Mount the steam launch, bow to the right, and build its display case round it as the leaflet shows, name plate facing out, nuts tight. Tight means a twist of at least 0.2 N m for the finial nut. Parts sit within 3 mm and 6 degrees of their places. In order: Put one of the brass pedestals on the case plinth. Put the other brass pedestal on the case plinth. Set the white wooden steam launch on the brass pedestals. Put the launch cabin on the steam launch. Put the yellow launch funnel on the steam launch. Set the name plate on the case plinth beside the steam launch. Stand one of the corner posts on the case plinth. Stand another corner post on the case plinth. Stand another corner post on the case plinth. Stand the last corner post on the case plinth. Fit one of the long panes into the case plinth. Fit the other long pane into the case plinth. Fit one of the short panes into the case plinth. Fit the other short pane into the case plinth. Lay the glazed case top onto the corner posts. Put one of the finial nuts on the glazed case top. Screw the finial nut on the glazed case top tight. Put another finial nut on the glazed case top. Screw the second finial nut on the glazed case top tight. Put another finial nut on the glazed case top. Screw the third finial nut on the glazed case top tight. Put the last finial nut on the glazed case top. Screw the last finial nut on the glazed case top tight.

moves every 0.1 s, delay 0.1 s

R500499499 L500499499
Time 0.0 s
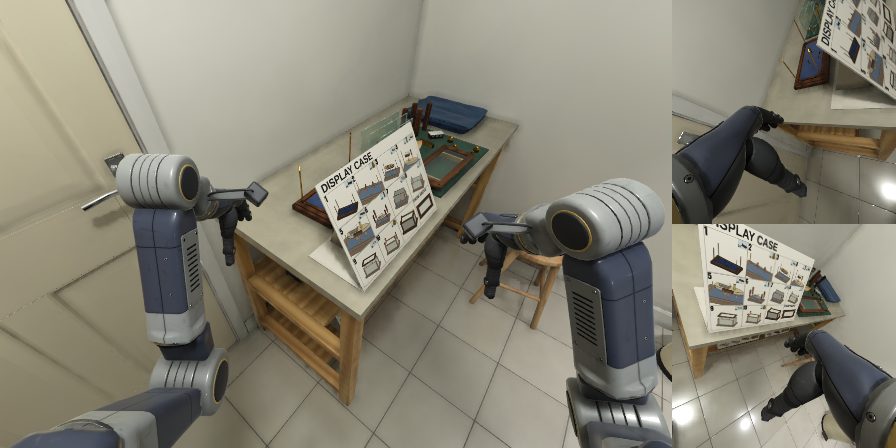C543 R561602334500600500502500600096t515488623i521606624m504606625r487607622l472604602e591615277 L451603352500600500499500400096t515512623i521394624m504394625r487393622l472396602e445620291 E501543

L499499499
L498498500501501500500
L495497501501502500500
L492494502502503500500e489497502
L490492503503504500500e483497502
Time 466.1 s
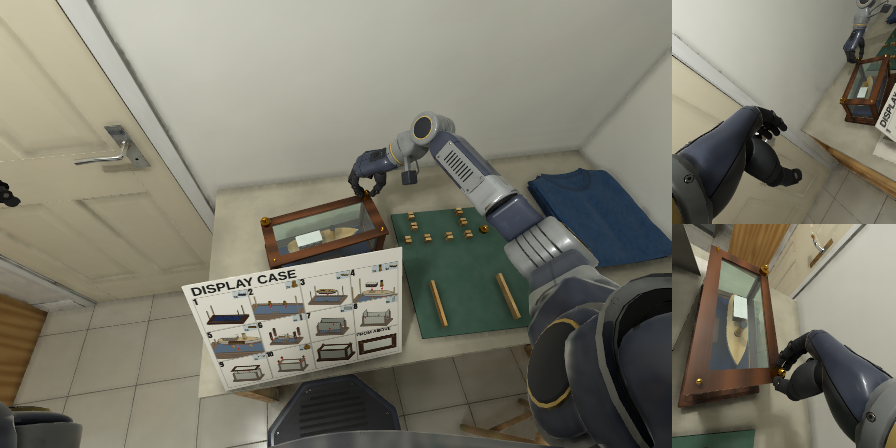C556 R519650375501600501404501529014t514533624i524561625m507562625r491540565l479539559e582603304 L385580302508598520465521409066t515494625i521413625m504413625r488412622l473411609e381590218 E491556

R500505499500545500500r499500497
R499505499500545501500l500501498
R499505499500546501500r500501499
R499505500500547500500
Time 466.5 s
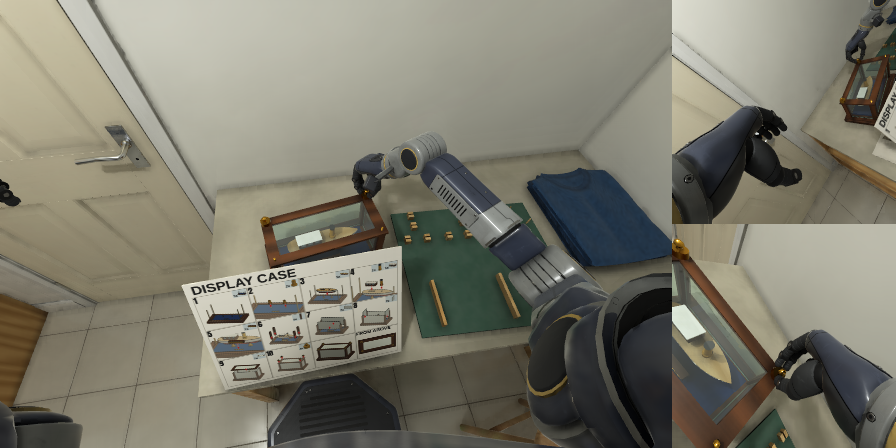C556 R519650375500600500437500577012t513534624i524561625m507562625r490540562l478539556e584610296 L385580303508598520465521409066t515494625i521413625m504413625r488412622l473411609e381590218 E491556

R499505500500549500500
R499505500500551500500e469508508
R499505501500552500500e467501517
R499505501501552500500e463496521
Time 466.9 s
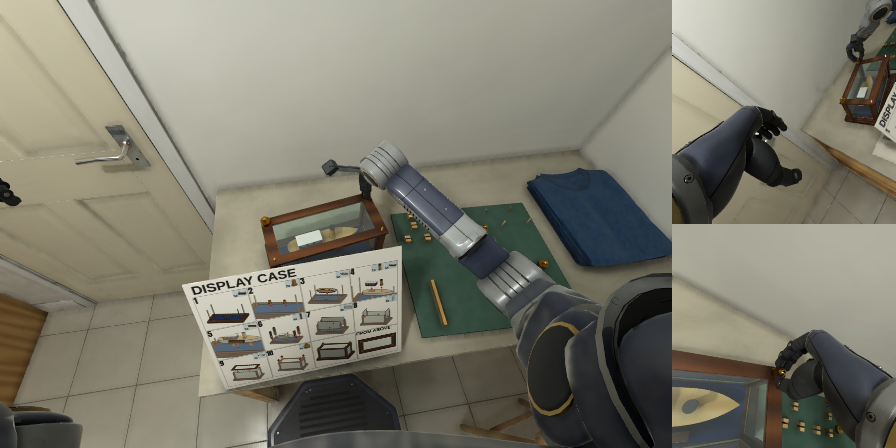C556 R518650375500600499514501599012t513534624i524560625m507562625r490541562l478540556e573615296 L385580303508598520465521409066t515494625i521413625m504413625r488412622l473411609e381590219 E491556

R500504501501552500500e460491523
R500504501501551500500m500498499e458487523
R500501500501536499500t502502500i500499500m500499500
R500495500t500499500i500501500m500501500
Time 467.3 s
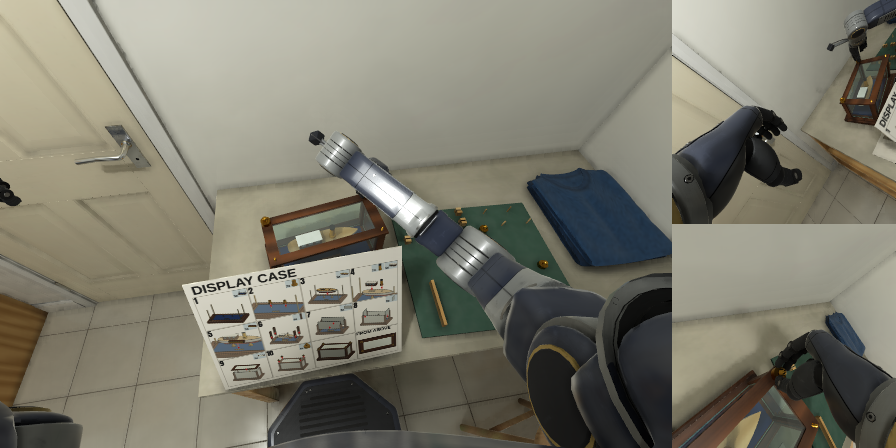C556 R518650376500600500578500563011t512535624i524560625m507563625r490541562l478540556e557611306 L385580303508598520465521409066t515494625i521413625m504413625r488412622l473411609e381590218 E491556

R501494500t500497500i500502500m500501500
Rt499496500i500504500m500502500
Rt501494500i500506500m500503500r500500502l500500501
Rt502495500l500500502
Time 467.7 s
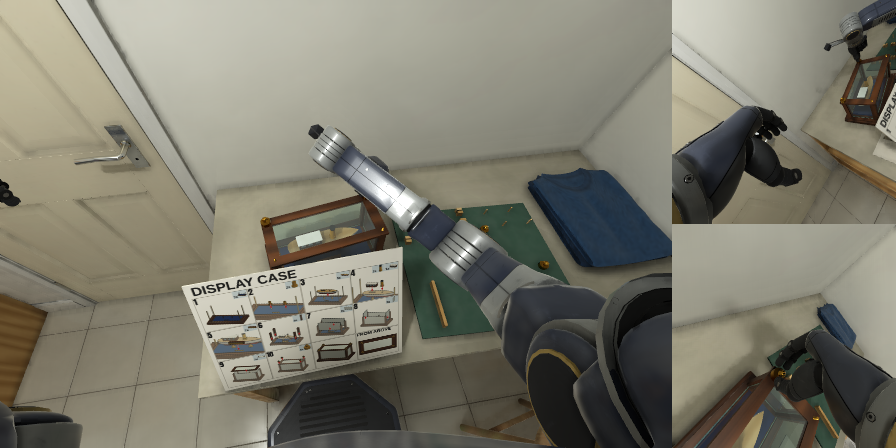C556 R518649375501600500581499558017t512532624i524563625m507565625r490541562l478540556e554610307 L385580302508598519465521409066t515494625i521413625m504413625r488412622l473411609e381590217 E491556

R501499499r500500502
Rt501498500r500500502l500500502
R501500499500493501500
R501499499500474501500t501499501
